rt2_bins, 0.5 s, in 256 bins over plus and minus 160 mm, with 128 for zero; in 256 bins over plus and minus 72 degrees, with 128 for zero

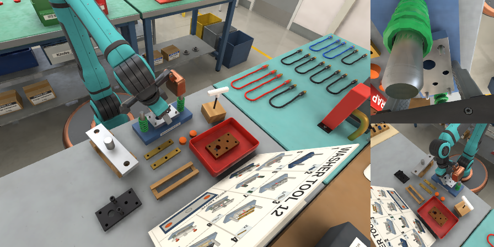R 471 138 47, -5 36 -93, -99 -14 0, 56. Camera 892 -63 575, -51 37 -77, 52 85 6

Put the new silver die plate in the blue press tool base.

0 128 128 124 128 128 128 149
